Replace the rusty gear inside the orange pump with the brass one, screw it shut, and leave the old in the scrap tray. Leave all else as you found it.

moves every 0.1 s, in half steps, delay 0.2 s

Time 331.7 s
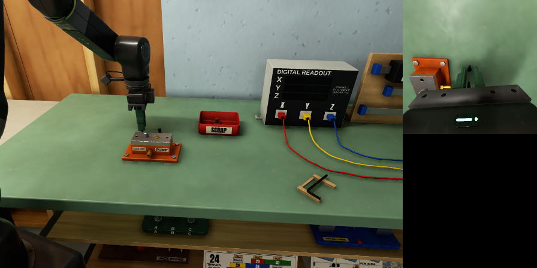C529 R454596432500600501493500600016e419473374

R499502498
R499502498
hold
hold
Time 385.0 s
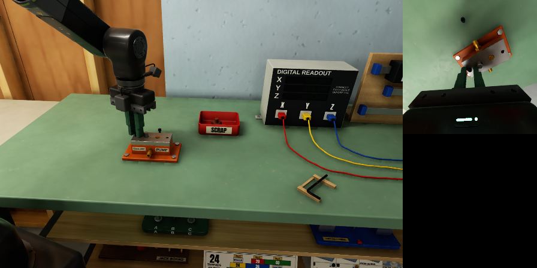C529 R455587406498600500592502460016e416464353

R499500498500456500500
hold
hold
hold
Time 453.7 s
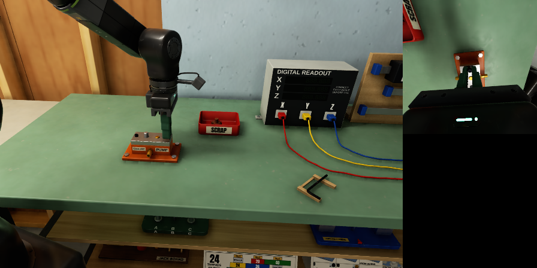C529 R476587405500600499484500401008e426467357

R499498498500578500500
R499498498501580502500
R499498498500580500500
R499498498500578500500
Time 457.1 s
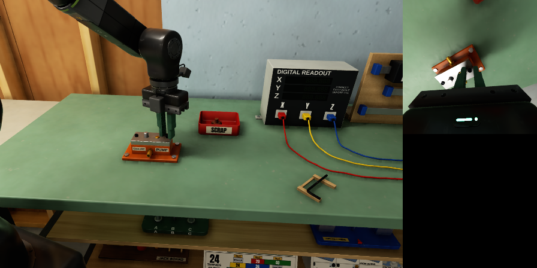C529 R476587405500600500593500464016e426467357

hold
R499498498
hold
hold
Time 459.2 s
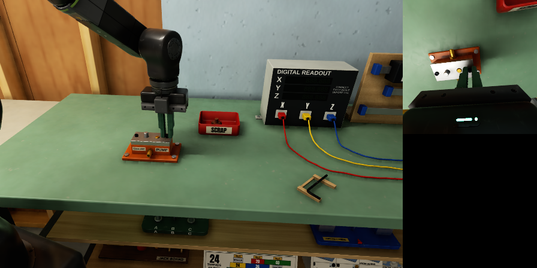C529 R476587405500600500599500489008e426467357

R499500498500578500500
R499498498500578500500
R499498498500578500500
R499498498500578500500
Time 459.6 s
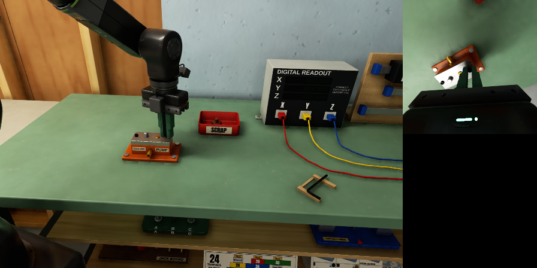C529 R476588405500600500586500449008e426467357

R499498498500578500500
R499498498500578500500
R499498498500578500500
R499498498500578500500
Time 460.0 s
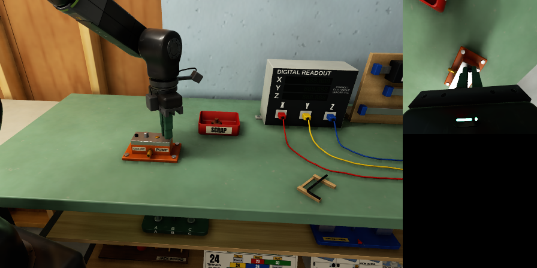C529 R476588405500600500542500409008e426467357

R499498498500578500500
R499498498500578500500
R499498498500578500500
R499498498500578500500
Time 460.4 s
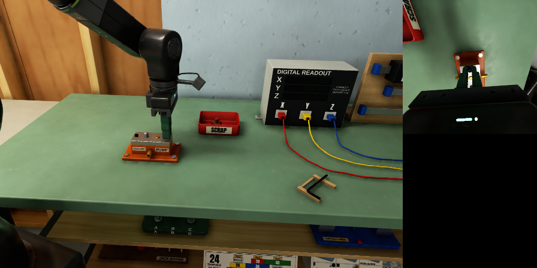C529 R476588405500600500484500401008e426467357

R499498498500580500500
R499498498502580499500
R499498498502578499500
R499498498500578500500
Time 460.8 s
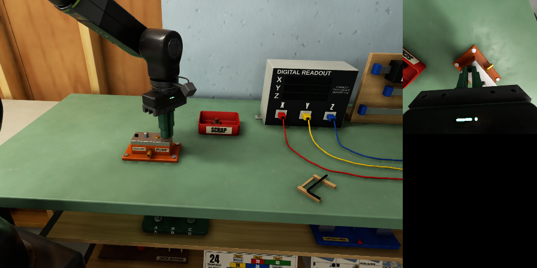C529 R476588405499600500431500428008e426467357

R499498498500578500500
R499498498500578500500
R499498498500568500500
R499498498500538500500
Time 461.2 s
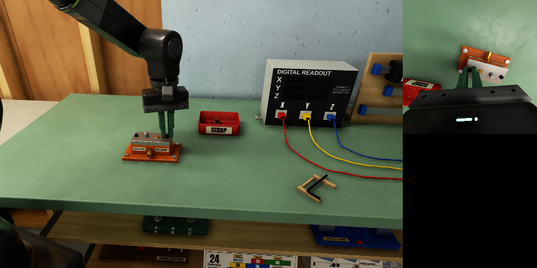C529 R476588405500600500402500479008e426467357

R499498498500512500500
hold
hold
R499498498500500500508
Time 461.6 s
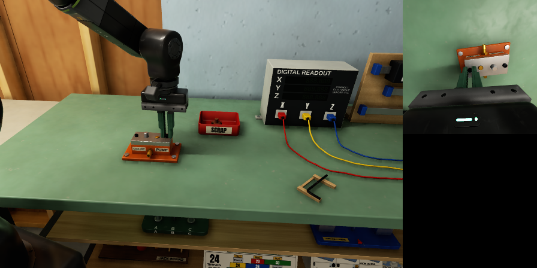C529 R476588406500600500401500511008e426467357

hold
hold
hold
hold
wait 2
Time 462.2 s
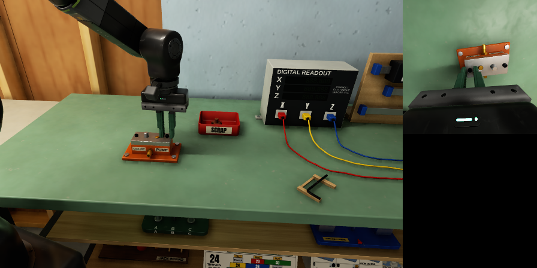C529 R476588405500600500401500511016e426467357

R499500498500486500500
R499500498500440500500
R499498498500400500500
R497498500500384500500
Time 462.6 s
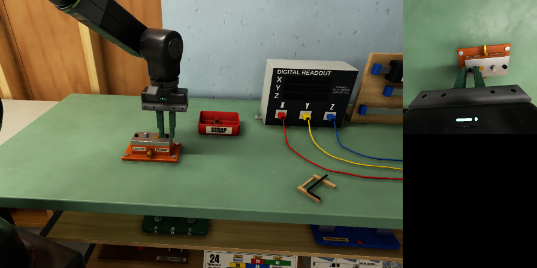C529 R476588405500600500400500501016e426467357

R499498498500382500500
R499500498500382500500
R499500498500382500500
R499498498500382500500
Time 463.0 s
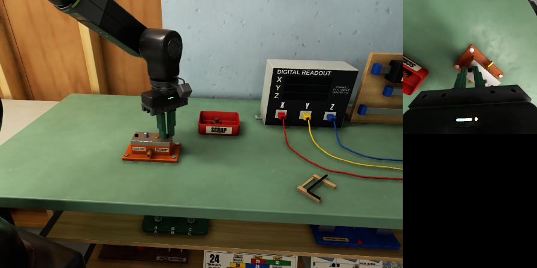C529 R476588405500600500435500424016e426467357

R499498498500382500500
R499498498500382500500
R499500498500382500500
R499500498500382500500
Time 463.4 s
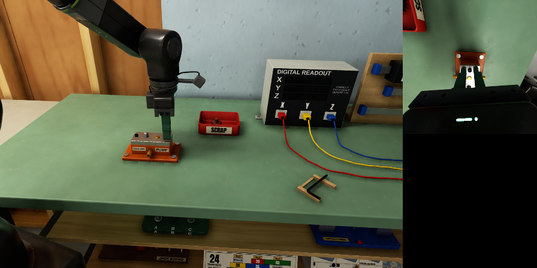C529 R476588405500600500519500402016e426467357

R499498498500382500500
R500498500500382500500
R500498500500396500500
R497500500500442500500
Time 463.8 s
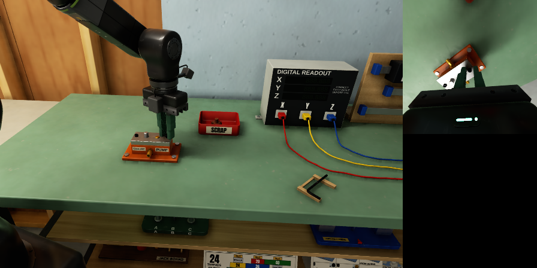C529 R476588405500600500588500453016e426467357

R496498498500482500500
R498498497
hold
hold
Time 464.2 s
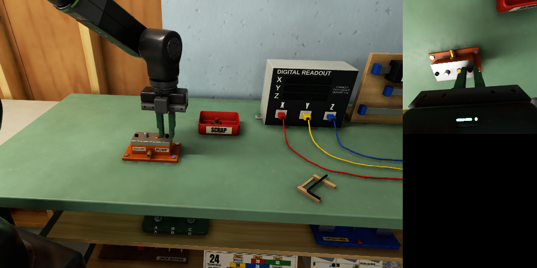C529 R476587405500600500599500489016e426467357

R500500500502500499497
hold
R499498498
R499498498500500500497
hold
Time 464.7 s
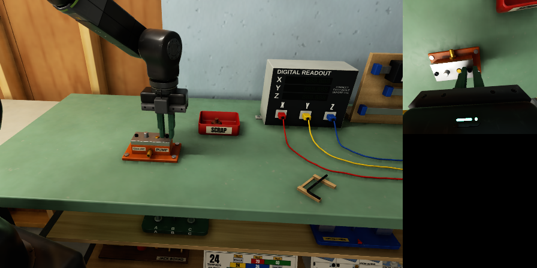C529 R476588405500600500599500489013e426467357

R499498498500500500497
hold
R499498498
hold
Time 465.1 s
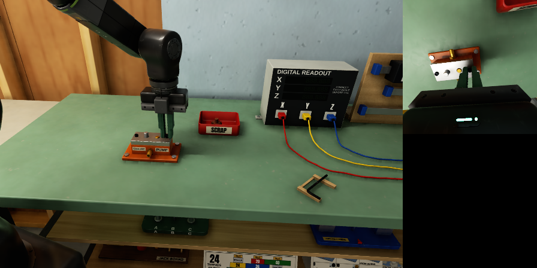C529 R476588405500600500599500489008e426467357

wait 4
R499498498500510500500
R499498498500540500500
R499498498500568500500
R499498498500578500500
R499498498500578500500
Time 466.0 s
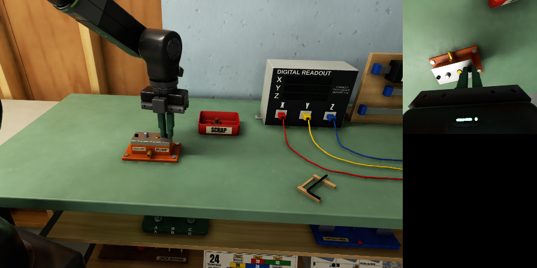C529 R476588405500600500595500469008e426467357

R499498498500578500500
R499498498500578500500
R499498498500578500500
R499498498500578500500
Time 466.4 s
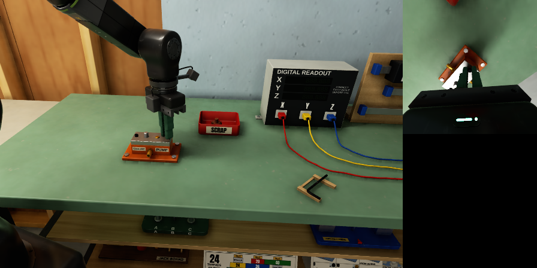C529 R476588405500600500561500421008e426467357

R499498498500578500500
R499498498500578500500
R499498498500578500500
R499498498500580500500
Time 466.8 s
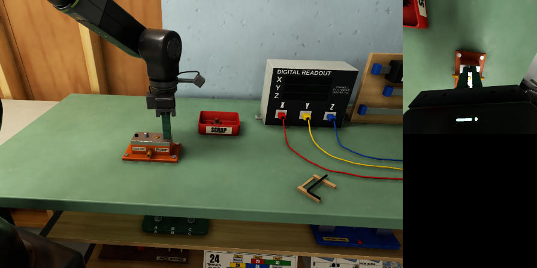C529 R476588405500600500506500400008e426467357

R499498498500580500500
R499498498500578500500
R499498498502578499500
R499498498502578499500
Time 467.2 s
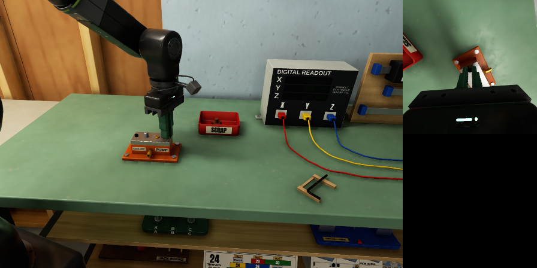C529 R476588405500600500448499414008e426467357

R499498498500578500500
R499498498500578500500
R499498498500578500500
R499498498500578500500
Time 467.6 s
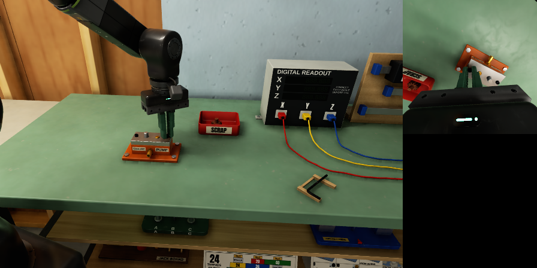C529 R476588405500600500409500458008e426467357

R499498498500568500500
R499498498500540500500
hold
hold
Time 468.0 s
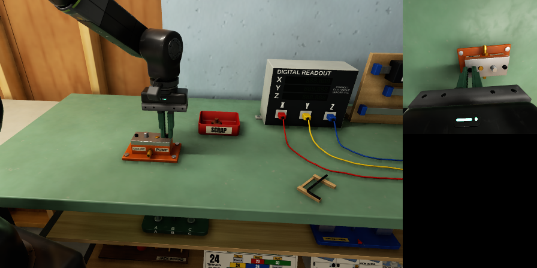C529 R476588406500600500400500509008e426468357

R499498498500500500508
hold
hold
hold
hold
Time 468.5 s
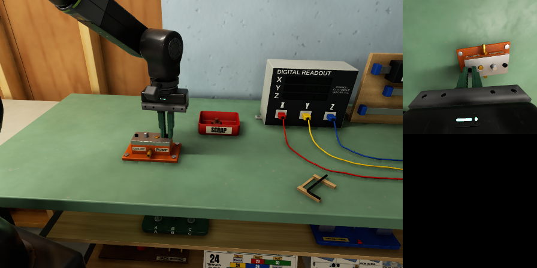C529 R476588406500600500401500512015e426468358

R499500498500486500500
R499500498500440500500
R499498498500400500500
R499498498500384500500
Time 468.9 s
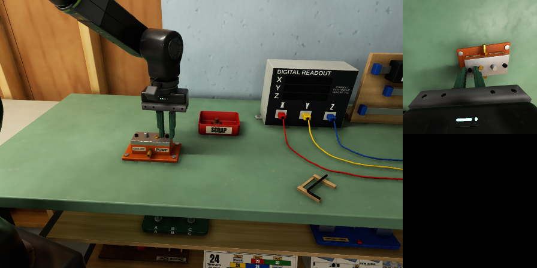C529 R476588406500600500400500508016e426468358

R499498498500382500500
R499500498500382500500
R499500498500382500500
R499498498500382500500
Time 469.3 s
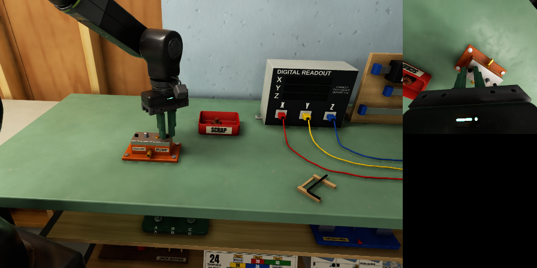C529 R476588405500600499426499432016e426468358

R499498498500382500500
R499498498500382500500
R499498498500382500500
R499498498500382500500
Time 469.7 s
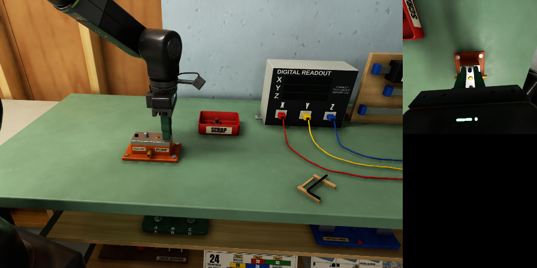C529 R476588405500600500507500400016e426467357

R497500500500382500500
R497500500500382500500
R499500498500396500500
R499498498500442500500
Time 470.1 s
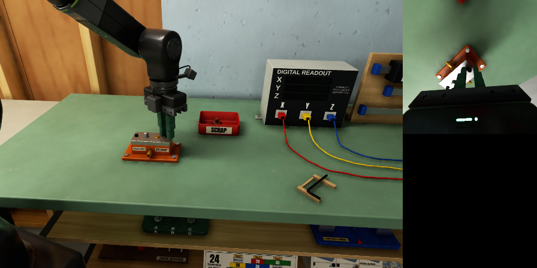C529 R476588405500600500582500443016e426467357

R500498500502482499500
hold
hold
hold
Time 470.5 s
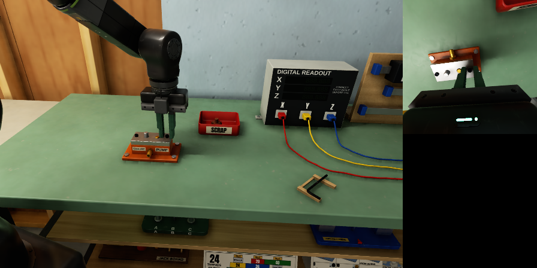C529 R476588405500600500599500488016e426467357

R499498498500500500497
hold
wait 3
R499500498500500500497
hold
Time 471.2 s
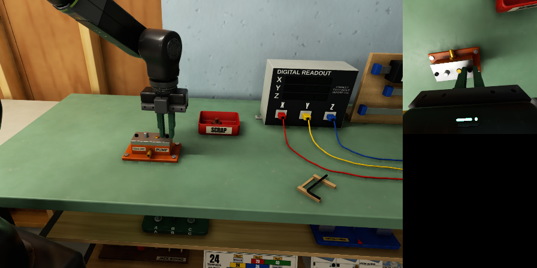C529 R477588405501600501599499488013e426467357

R499500498500500500497
R499498498
hold
hold
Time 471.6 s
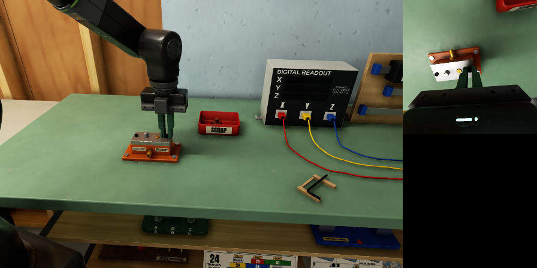C529 R476588405500600500599500488008e426467357

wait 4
R499498498500510500500
R499498498500540500500
R499498498500566500500
R499498498500578500500
R499498498500580500500
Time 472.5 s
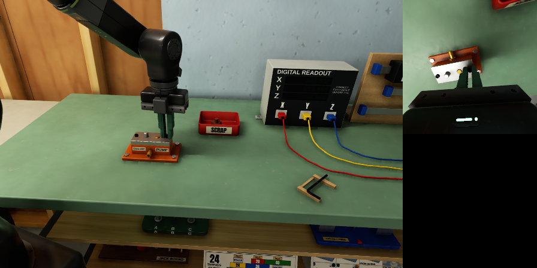C529 R476588405500600500597500475008e426467357

R499498498500578500500
R499498498500578500500
R499498498500578500500
R499498498500578500500
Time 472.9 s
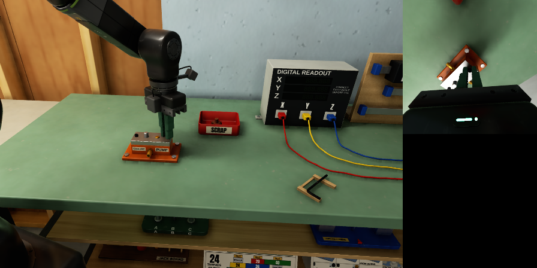C529 R476588405500600500566500425008e426467357

R499498498500578500500
R499498498500578500500
R499498498500578500500
R499498498500578500500
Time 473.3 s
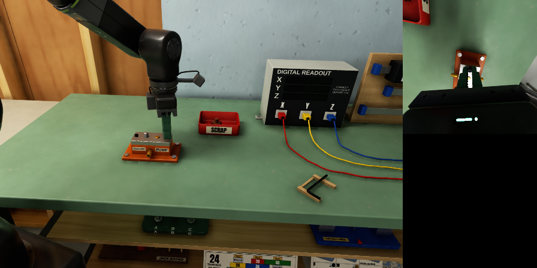C529 R476588405500600500513500401008e426467357

R499498498500578500500
R499498498500578500500
R499498498500580500500
R499498498502580499500
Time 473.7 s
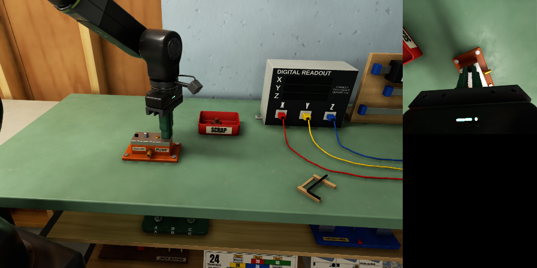C529 R476588405500600499455499411008e426468358

R499498498502578499500
R499498498500578500500
R499498498500578500500
R499498498500578500500
